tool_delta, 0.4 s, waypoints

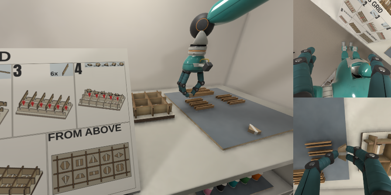R 183 167 408, 0 100 0, -98 0 -21, 16, tips 0 -17 146, 12 16 146, -12 16 147. L -273 -191 -41, 0 100 0, 70 0 72, 126, tips 0 75 145, 12 -74 147, -12 -74 147. Base. Head -46 25. Camera 263, 0 42 91, 100 0 0

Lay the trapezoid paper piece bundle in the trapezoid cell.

R487577499499500449485t500507497i500495498m500494498 E500500
